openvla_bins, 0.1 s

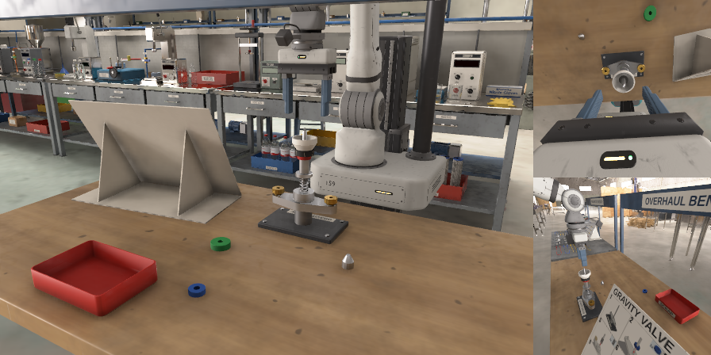R 84 -144 909, 2 95 31, -87 -14 48, 72. Base. Camera 420, -1 -95 -31

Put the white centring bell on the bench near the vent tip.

127 131 129 128 128 128 168 128 128 128
